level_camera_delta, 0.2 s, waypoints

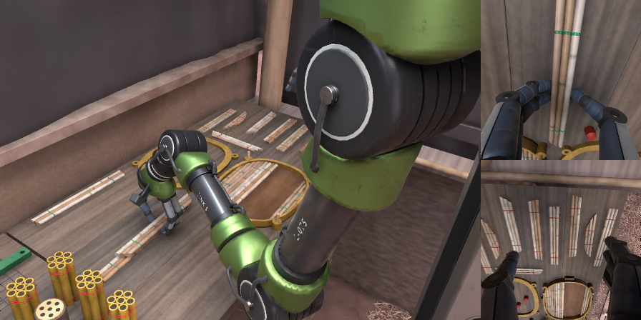R 250 513 1254, 0 100 0, 90 0 -43, 126, tips 0 -75 146, 12 74 147, -12 74 147. L -153 652 765, 0 100 1, -87 -1 50, 27, tips 0 23 145, 12 -21 146, -12 -21 147. Base. Camera 675, 3 53 85, 100 -5 0

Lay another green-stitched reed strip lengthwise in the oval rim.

R500500500500500500500 L534484490500500500496t500498500i500501500m500500500 B500500500
